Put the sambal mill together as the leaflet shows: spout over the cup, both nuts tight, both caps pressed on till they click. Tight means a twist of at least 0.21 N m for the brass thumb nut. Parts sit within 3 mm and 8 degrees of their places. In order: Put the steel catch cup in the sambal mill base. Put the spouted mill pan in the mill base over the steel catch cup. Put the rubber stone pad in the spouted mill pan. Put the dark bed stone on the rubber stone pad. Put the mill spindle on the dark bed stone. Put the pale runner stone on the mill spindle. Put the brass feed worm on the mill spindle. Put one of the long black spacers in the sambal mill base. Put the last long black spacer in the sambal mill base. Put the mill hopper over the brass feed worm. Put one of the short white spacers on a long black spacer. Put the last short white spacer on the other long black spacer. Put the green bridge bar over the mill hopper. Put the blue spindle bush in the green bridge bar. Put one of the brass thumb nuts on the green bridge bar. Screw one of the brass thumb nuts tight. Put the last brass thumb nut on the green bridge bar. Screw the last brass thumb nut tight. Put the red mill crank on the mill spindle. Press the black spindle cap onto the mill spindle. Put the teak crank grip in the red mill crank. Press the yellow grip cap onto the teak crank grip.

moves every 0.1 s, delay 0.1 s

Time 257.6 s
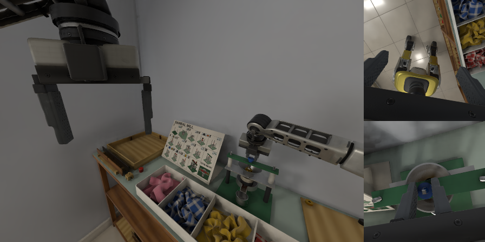C518 R582585375523589539579506438023e610543295 L470521297500600500595500530110e415500265

R502501501500500497500
R500500500501500495500
R499500500501500494500
R499501500500500495500
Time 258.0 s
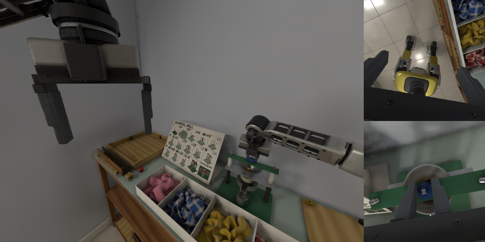C518 R582585375528588539579503439023e610543295 L470521297500600500595500531110e415500265

R499502500
R498502500
hold
hold
